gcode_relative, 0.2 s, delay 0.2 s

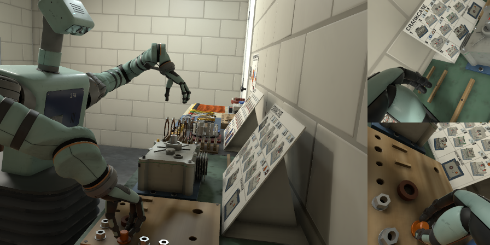R 476 -315 901, 0 0 -100, 65 76 0, 11, tips 13 28 105, 20 51 105, 5 53 105. L 365 360 1093, 1 0 -100, -98 19 -1, 66, tips 13 0 105, 20 -79 106, 5 -78 105. Camera 741 -872 1241, -26 95 -18, 96 28 6

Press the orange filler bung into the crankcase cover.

T1 G91 G1 X0.2 Y-0.1 Z8.8 A0.0 B0.0 C0.0 S0.0
T2 G91 G1 X0.0 Y0.0 Z0.0 A0.0 B0.0 C0.0 S66.2
